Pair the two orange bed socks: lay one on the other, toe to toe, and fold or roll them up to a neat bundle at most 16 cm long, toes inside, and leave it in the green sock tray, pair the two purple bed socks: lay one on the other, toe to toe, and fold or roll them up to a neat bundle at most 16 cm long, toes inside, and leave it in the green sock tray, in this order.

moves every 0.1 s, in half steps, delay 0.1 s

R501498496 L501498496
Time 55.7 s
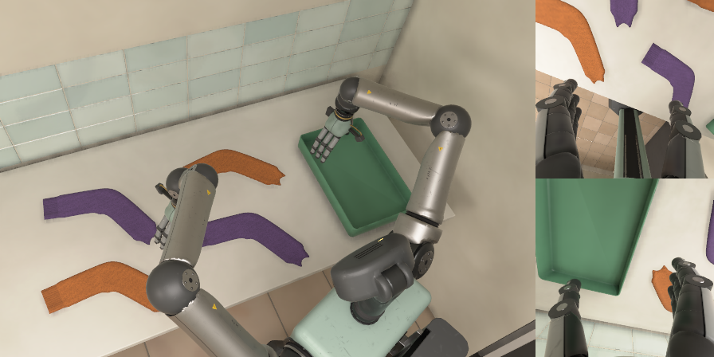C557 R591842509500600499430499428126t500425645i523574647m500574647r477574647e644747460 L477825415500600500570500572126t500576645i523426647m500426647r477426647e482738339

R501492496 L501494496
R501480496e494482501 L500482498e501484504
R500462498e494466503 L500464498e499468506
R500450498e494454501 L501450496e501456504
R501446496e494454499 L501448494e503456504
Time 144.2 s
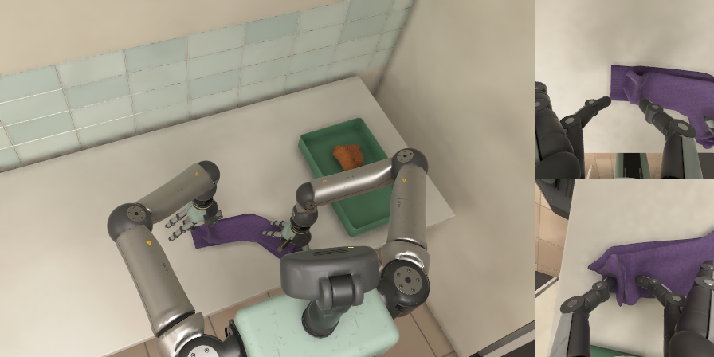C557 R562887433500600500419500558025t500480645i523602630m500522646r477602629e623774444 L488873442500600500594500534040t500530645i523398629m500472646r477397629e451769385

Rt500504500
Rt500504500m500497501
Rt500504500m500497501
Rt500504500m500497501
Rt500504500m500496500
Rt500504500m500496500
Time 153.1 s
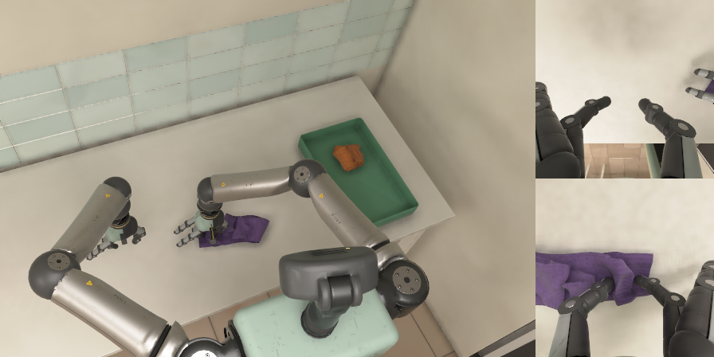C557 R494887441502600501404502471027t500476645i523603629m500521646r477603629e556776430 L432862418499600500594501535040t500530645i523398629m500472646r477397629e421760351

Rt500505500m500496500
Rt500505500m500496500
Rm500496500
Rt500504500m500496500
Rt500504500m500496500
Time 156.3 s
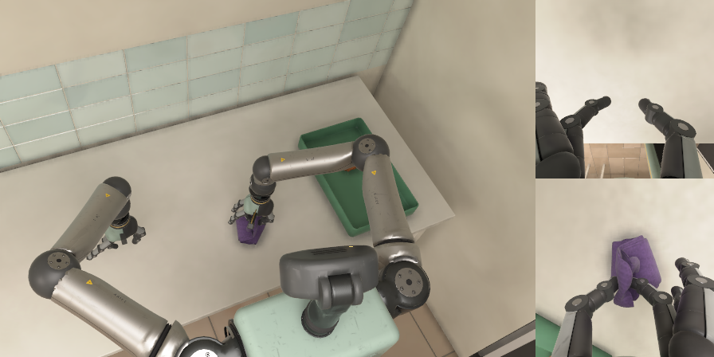C557 R531874448502600499402502520002t500486644i523577645m500506646r477578645e594764444 L432862418499600500594501535040t500530645i523398629m500472646r477397629e421759351

R519526494
hold
hold
hold
hold
hold
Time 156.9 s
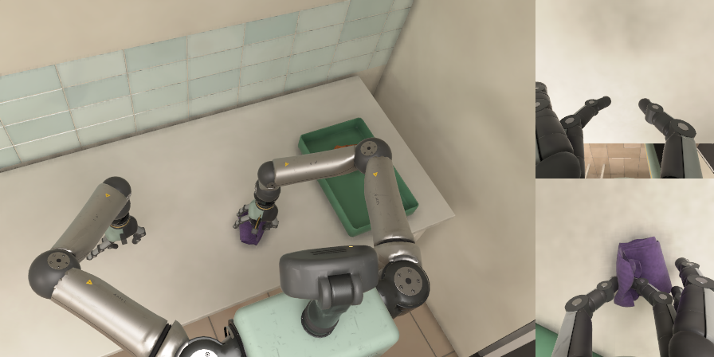C557 R534879447501600499402501522002t500486644i523577645m500506646r477578645e597768445 L432862418499600500594501535040t500530645i523398629m500472646r477397629e421759351

R508498497t500521491i500503499m500469480r500502499
R513496496t500491506i500511494m500504503r500511494
R515496496t500451505i500520488m500551506r500517489
R515496496t500442501m500565501r500520487
R517496496t500452496i500512492m500559495r500515490
R515492496i500508494m500533492
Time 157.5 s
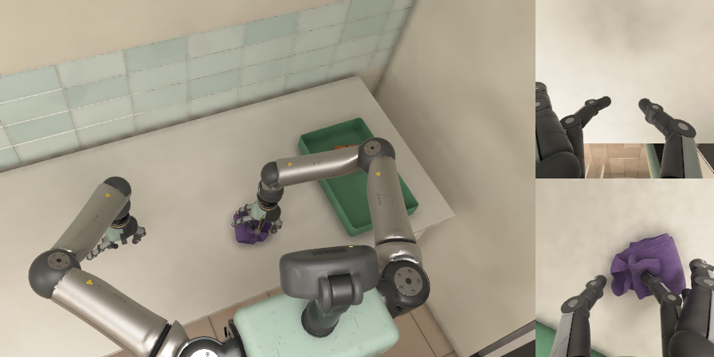C557 R537878447501600499402501522075t500452652i523594635m500545654r477594635e600768445 L432862418499600500594501535040t500530645i523398629m500472646r477397629e421759351

R511478495t500486495m500512496
R504462499502500502500m500502499r500502498e504474497
R494446501t500496498
R481438504t500499499m500499500
R471452506
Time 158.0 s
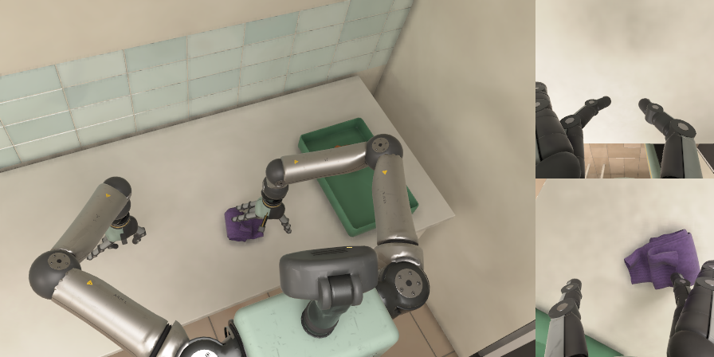C557 R538871447500600500402500522126t500425645i523602629m500575647r477601631e603762445 L432862418499600500594501535040t500530645i523398629m500472646r477397629e421760350

R469478508500502500500
R479492507
hold
R502498498
hold
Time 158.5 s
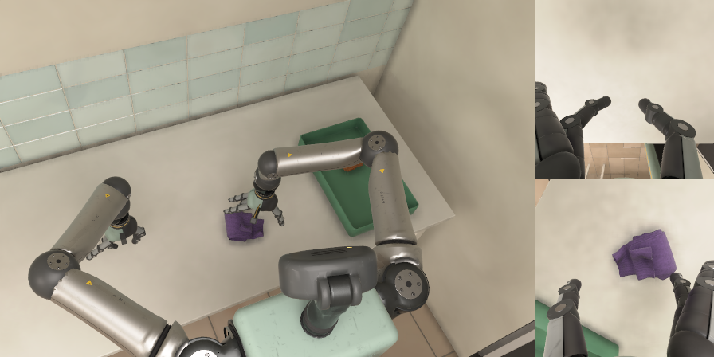C557 R532865449500600500403500523126t500425645i523602629m500574647r477601631e599759444 L432862418499600500594501535040t500530645i523398629m500472646r477397629e421760351

hold
hold
R490508501
R477518505
R463528507
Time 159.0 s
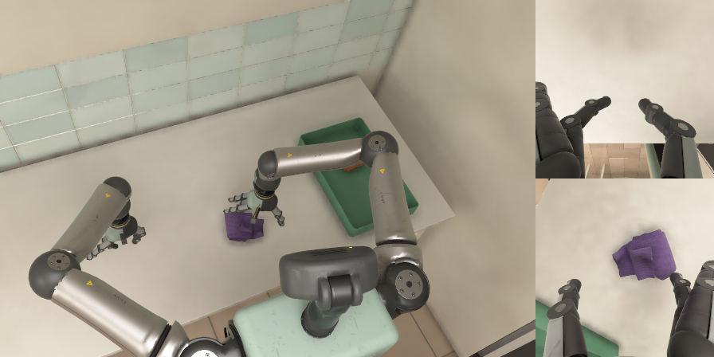C557 R531865449500600500403500523126t500425645i523602629m500574647r477601631e598760444 L432862418499600500594501535040t500530645i523398629m500472646r477397629e421760350

R452536510
R459548507500498502500
R471558504e458540495
R488562502e470540496
R498556500e480536497
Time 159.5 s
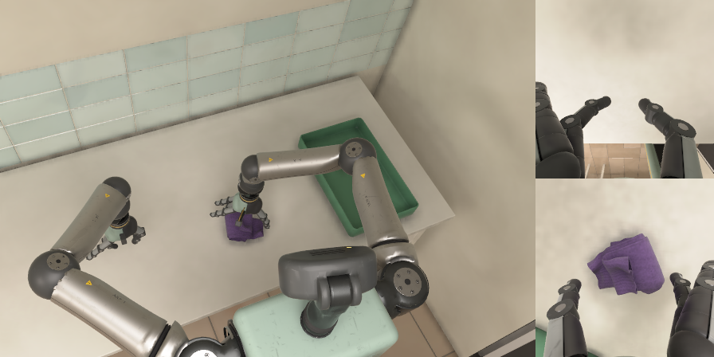C557 R521877451500600499402500522126t500425645i523602629m500574647r477601631e586768443 L432862418499600500594501535040t500530645i523398629m500472646r477397629e421760351

R504546499502500500500
R504532501
R504516499
R502504498
hold
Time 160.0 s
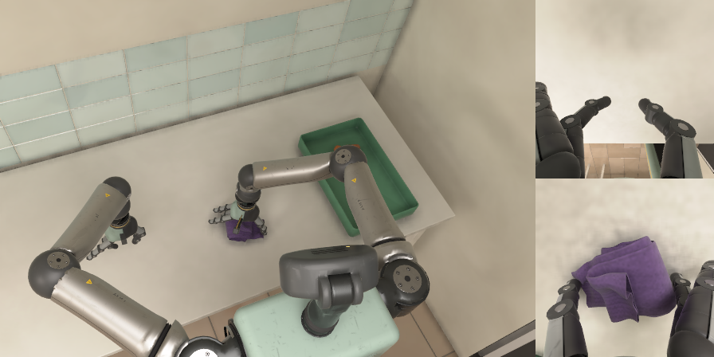C557 R520888451500600500402500522126t500425645i523602629m500574647r477601631e583775443 L432862418499600500594501535040t500530645i523398629m500472646r477397629e421759351

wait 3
Rt500500501
hold
Rt500504501m500497500r500502498
Rt500506500m500495500
Rt500506500
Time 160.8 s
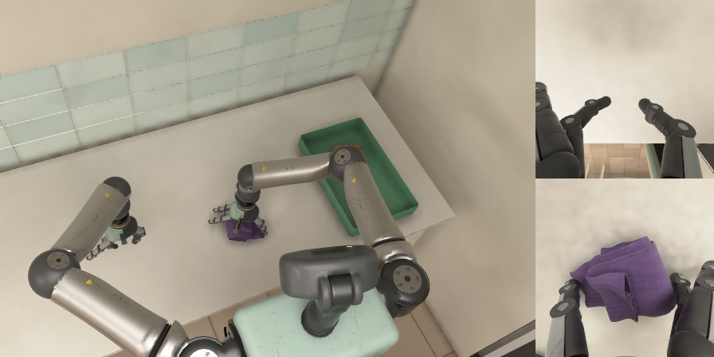C557 R520888451501600500402501522126t500423645i523602629m500573647r477601631e582775443 L432862418499600500594501535040t500530645i523398629m500472646r477397629e421759351

Rt500505500m500496500r500502498
Rt500505500m500495500
Rt500505500m500495500
Rt500505501m500495500
Rt500505501m500495500
Rt500504500m500495500
Rt500504500m500495500
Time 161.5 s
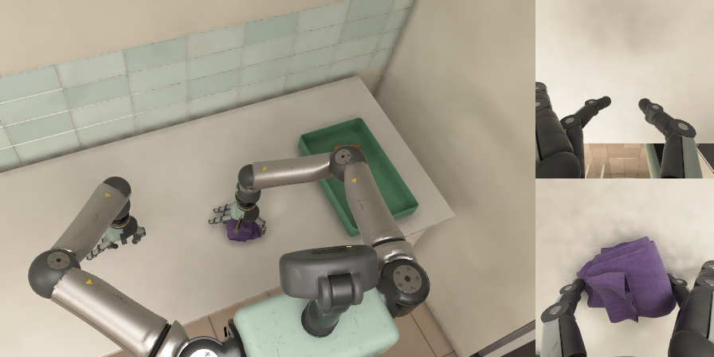C557 R520888451500600500402500522112t500433645i523602629m500562647r477600631e583775443 L432862418499600500594501535040t500530645i523398629m500472646r477397629e421759351

Rt500504500m500495500
Rt500504500m500495500
Rt500504500m500495500
Rt500504500m500494500
Rt500504500m500494500
Rt500504500m500494500
Rt500504500m500494500
Rt500504500m500494500
Rt500504500m500493500
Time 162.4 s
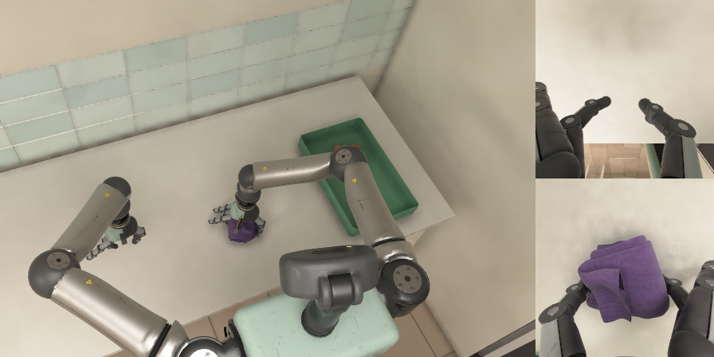C557 R520888451500600500402500522091t500442645i523602629m500551646r477600631e583775443 L432862418499600500594501535040t500530645i523398629m500472646r477397629e421759351

Rt500505500m500493501
Rt500505500m500494501
Rt500505500m500494500
Rt500505500m500494500
Rt500505500
Rt500505500m500495500
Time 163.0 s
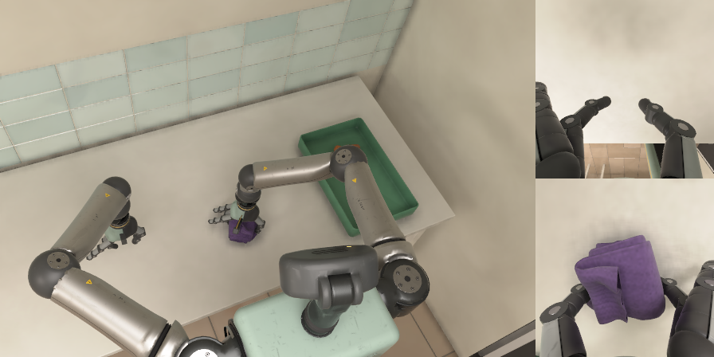C557 R520888451500600500402500522078t500448645i523602629m500544646r477600631e583775443 L432862418499600500594501535040t500530645i523398629m500472646r477397629e421759351

Rm500495500
Rt500504500m500495500
Rt500504500m500495500
Rt500504501m500495501
Rt500504501m500495501
Rt500505500m500495500
Rm500495500
Rt500505500m500495500
Rt500505500m500495500
Rt500505500
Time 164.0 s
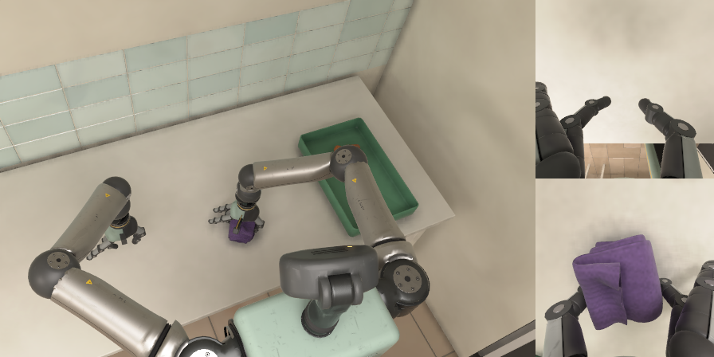C557 R520888451500600500402500522062t500457645i523602629m500537646r477600631e583775443 L432862418499600500594501535040t500530645i523398629m500472646r477397629e421759351

Rt500505500m500495500
Rt500505500m500495500
Rt500505500m500495500
Rt500505500m500495500
Rt500505500m500495500
Rt500505500m500495500
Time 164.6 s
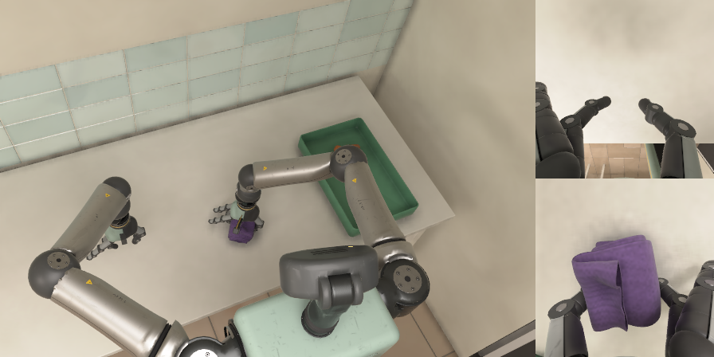C557 R520888451500600500402500522052t500463645i523602629m500532647r477600631e583775443 L432862418499600500594501535040t500530645i523398629m500472646r477397629e421759351

Rt500505500m500495500
Rt500505500m500495500
Rt500505500m500495500
Rt500505500m500495500
Rt500506500m500495500
Rm500495500
Rt500506500m500495500
Rt500506500m500495500
Rt500506500m500495500
Rt500506500m500494500
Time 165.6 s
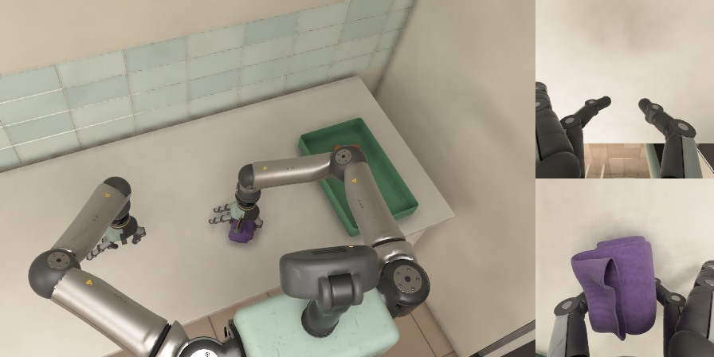C557 R520887451500600500402500522034t500471645i523602629m500522647r477601631e583775443 L432862418499600500594501535040t500530645i523398629m500472646r477397629e421759351

Rt500506500m500494500
Rt500507499m500494499
Rt500507499m500493499
R504498499t500507499
R510482501500498502500m500494500
R518462504t500506500m500494500
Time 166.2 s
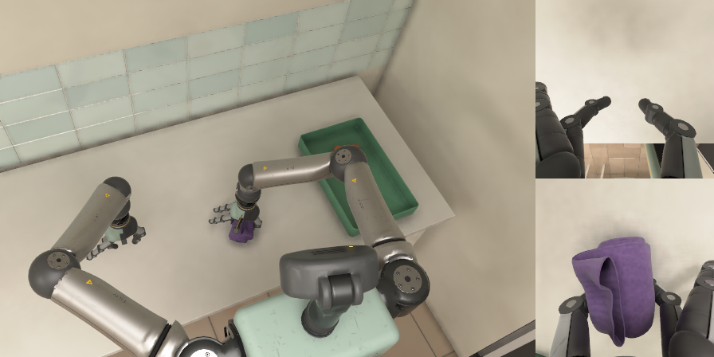C557 R521887451500600500402500522022t500477645i523602629m500516647r477601631e583774443 L432862418499600500594501535040t500530645i523398629m500472646r477397629e421759351

R529440508500496500500m500493499
R539426511500494500500t500506500m500491499
R549422514500492502500t500504499m500493498e554446505
R560432518498490500500t500516494i500498502m500476489r500499500e558446502
R574444524498488500500t500526487i500495504m500461476r500497503
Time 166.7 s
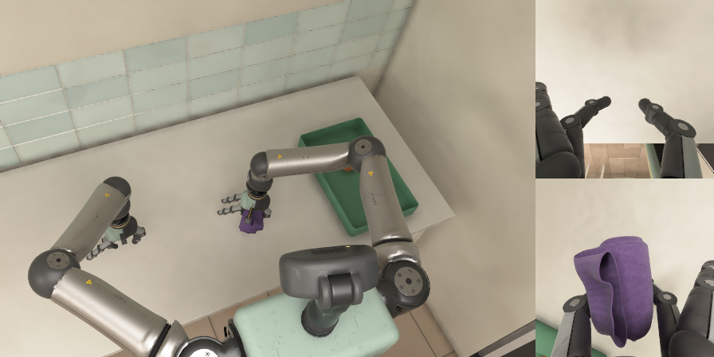C557 R529872454499600501402499518017t500480646i523602629m500515649r477601631e594764445 L432862418499600500594501535040t500530645i523398629m500472646r477397629e421759351

R585458527500486500500t500531483i500492506m500456469r500494505
R595476531500484500500t500530484i500494505m500458470r500494504
R601490531500484500500t500529485i500494505m500458471r500494504e576486492
R601496531500484500500i500493505r500495504
R601498533500484500500i500495504r500493504
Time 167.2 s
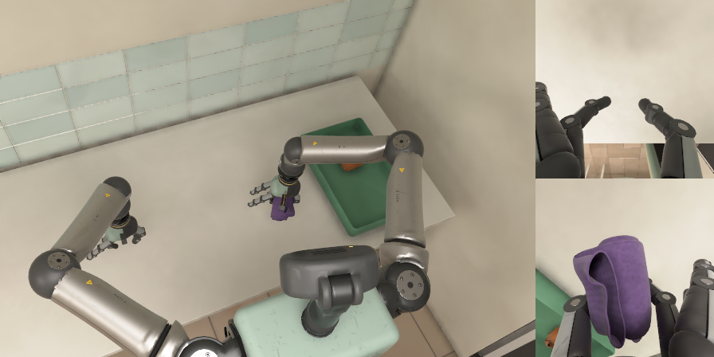C557 R552863462499600500400499504010t500483644i523595636m500511647r477592638e616756443 L432862418499600500594501535040t500530645i523398629m500472646r477397629e421759351

R602500534500484498500i500497502r500493504e576518486
R602500534500482498500i500497502
R603500532500482498500r500495502
R601500531500484500500r500495502e568520477
R603500532500484500500r500495502
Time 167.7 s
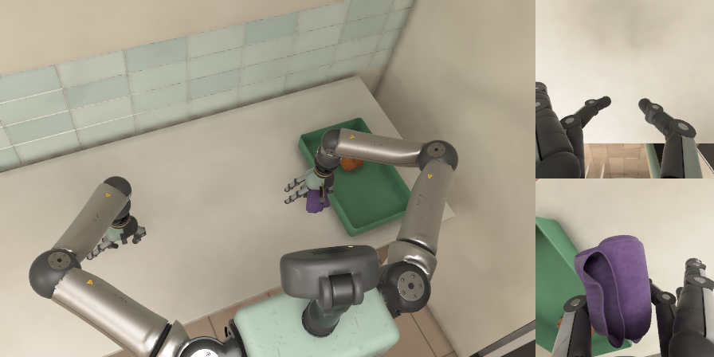C557 R578863471499600500401499489010t500483644i523588641m500511647r477584642e637757438 L433862418499600500594501535040t500530645i523398629m500472646r477397629e421759351

R603500532500482498500r500496502
R601498533502482498500
R601500531500482498500
R601498531500482500500
R601498533502482500500
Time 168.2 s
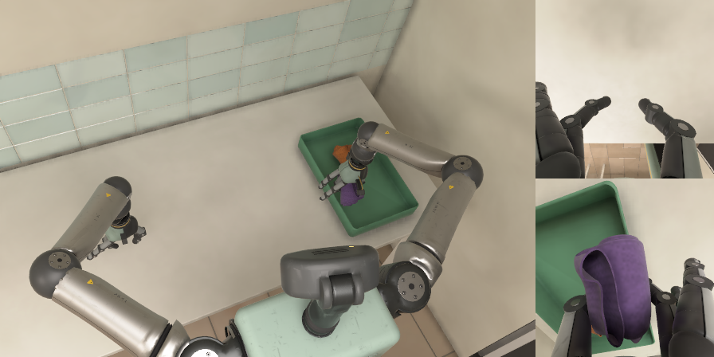C557 R606863481500600499404499473010t500483644i523587641m500511647r477578645e653761431 L433862418499600500594501535040t500530645i523398629m500472646r477397629e421759351

R601504531502484498500
R591516528500484498500
R574542522500486498500e506536501
R549564514502490498500e499552506
R526578505
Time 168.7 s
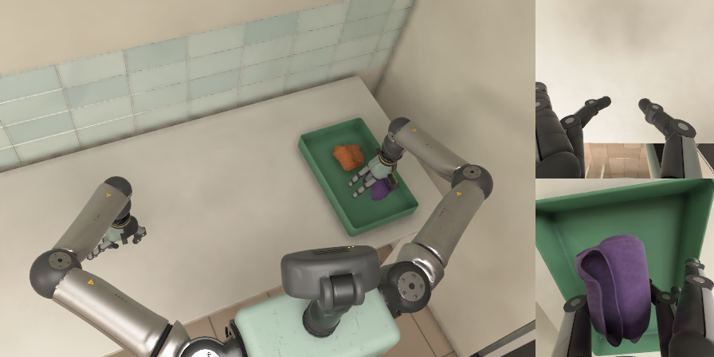C557 R631868489499600499409499460010t500484644i523587641m500511647r477577645e659766427 L433862418499600500594501535040t500530645i523398629m500472646r477397629e421759351

R508576501
R498558498
R497536496
R499516496
hold
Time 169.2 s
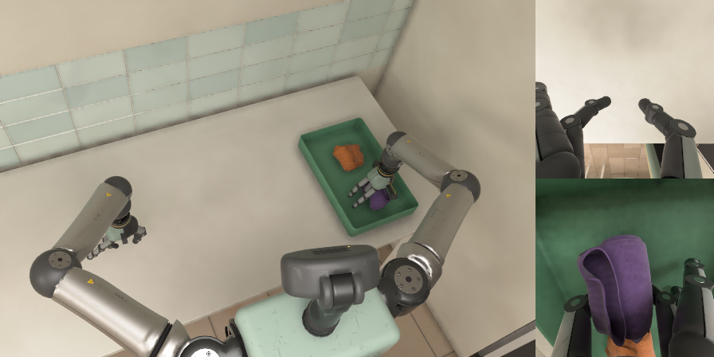C557 R634886490500600500409500458009t500484644i523587641m500511647r477577645e656775429 L433862418499600500594501535040t500530645i523398629m500472646r477397629e421759351

hold
hold
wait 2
Rt500522489i500501499m500465478r500503499
Rt500497501i500507495m500495497r500512494
Rt500466503i500509494m500535503r500517490
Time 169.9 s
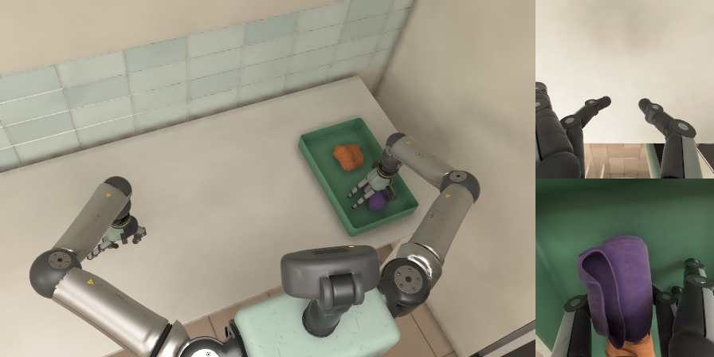C557 R634886490500600500409500458010t500483644i523588641m500511647r477579645e656775429 L433862418499600500594501535040t500530645i523398629m500472646r477397629e421759351

Rt500457501i500510492m500549500r500516490
Rt500457498i500508493m500551496r500513491
Rt500471495i500507494m500542492r500509492
Rt500488497m500517495
Rt500498499m500499500r500504496
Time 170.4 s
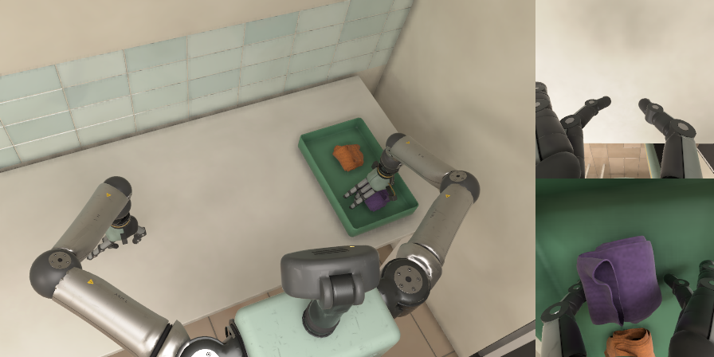C557 R634886490500600500409500458113t500437645i523601631m500568644r477599632e656775429 L433862418499600500594501535040t500530645i523398629m500472646r477397629e421759351

Ri500501499m500491503r500504496
Rr500504496
hold
hold
R500488498
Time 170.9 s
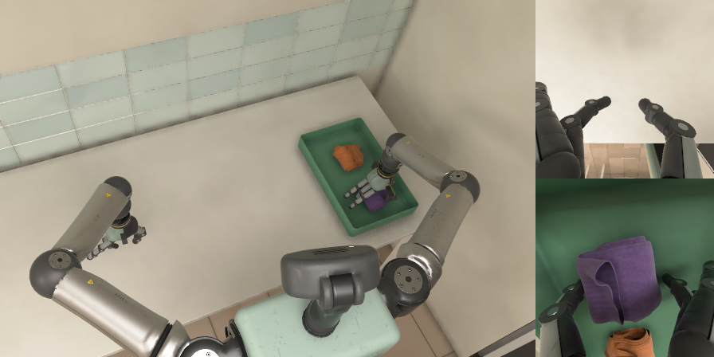C557 R634886490500600500409500458106t500437645i523602629m500561646r477599633e656775429 L433862418499600500594501535040t500530645i523398629m500472646r477397629e421759351

R498472498m500499500r500504496
R498450498
R498428498
R498410498r500504496
R498400498
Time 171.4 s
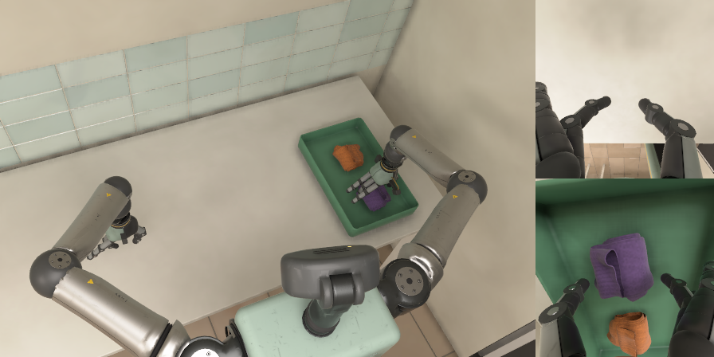C557 R633874490500600500409500458105t500438645i523602629m500560646r477598633e659772427 L433862418499600500594501535040t500530645i523398629m500472646r477397629e421759351

R499402496
R498406498498500500500r500504496e498464498
R498420498
R498440498
R499464496r500506494
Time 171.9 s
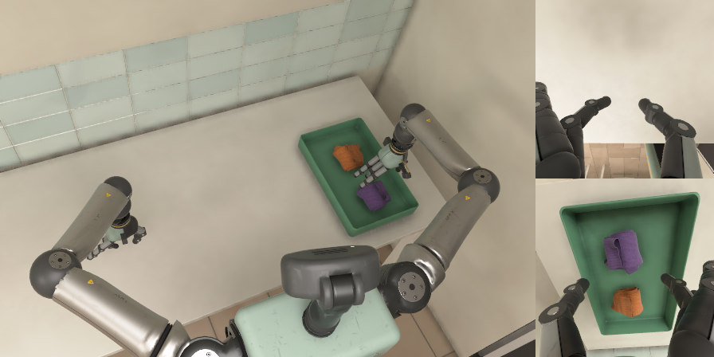C557 R634850491500600500409500458105t500438645i523602629m500560646r477598633e662763424 L433862418499600500594501535040t500530645i523398629m500472646r477397629e421759351

hold
R500496498r500504496
Rr500504496
hold
Rr500504496
hold
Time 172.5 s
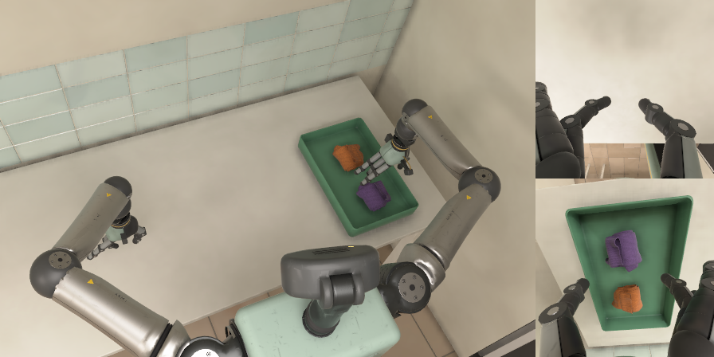C557 R634848491500600500409500458105t500438645i523602629m500560646r477598633e662762424 L433862418499600500594501535040t500530645i523398629m500472646r477397629e421759351

R497496496
hold
Rr500504496
R499498496
hold
hold
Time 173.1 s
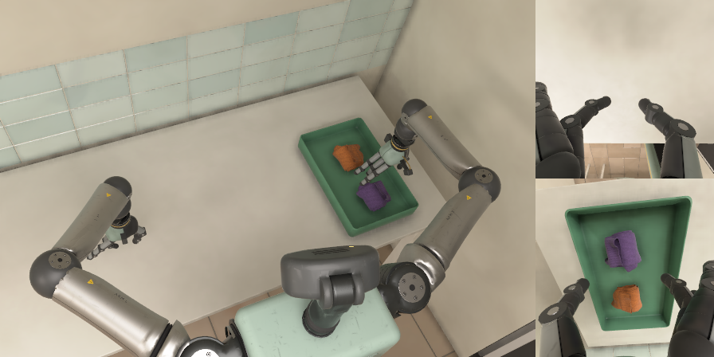C557 R633847490500600500409500458105t500438645i523602629m500560646r477598633e662762424 L433862418499600500594501535040t500530645i523398629m500472646r477397629e421759351

Rr500506494
hold
Rr500504496
Rr500504496
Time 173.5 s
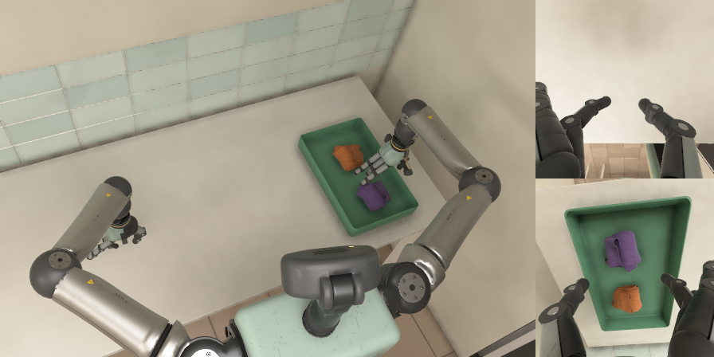C557 R633847490500600500409500458105t500438645i523602629m500560646r477599633e662762424 L433862418499600500594501535040t500530645i523398629m500472646r477397629e421759351

hold
Rr500504496
hold
hold
hold
Rr500504496
hold
hold
hold
Rr500506494
hold
Rr500504496
Rr500504496
hold
Rr500504496
hold
hold
hold
Rr500504496
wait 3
Rr500504496
done
